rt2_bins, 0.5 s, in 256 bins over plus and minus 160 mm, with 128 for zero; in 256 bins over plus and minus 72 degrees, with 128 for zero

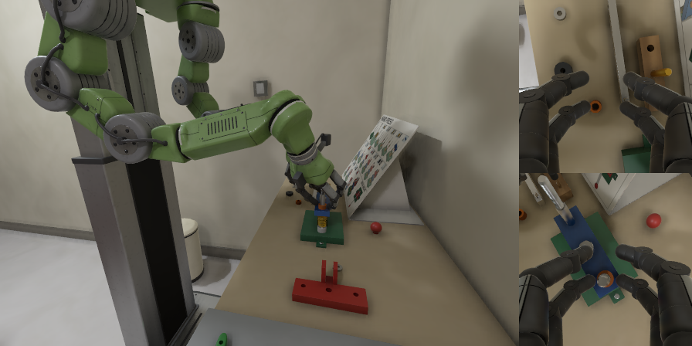R 492 -24 107, 27 50 -82, 88 -48 0, 23, tips 18 -20 146, 18 18 146, -18 19 146, -18 -20 146. L 416 190 79, 6 41 -91, 99 -15 0, 34, tips 19 25 147, 18 -25 147, -18 -25 147, -18 25 147. Base. Camera 513 -601 345, -30 91 -28, 95 29 -6

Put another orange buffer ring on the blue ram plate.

0 128 120 184 125 130 146 196 128 128 128 128 128 128 128 128 128 128 128 128 118 122 112 141 126 128 185 128 128 128 128 128 128 128 128 128 128 128 128 128 128 128
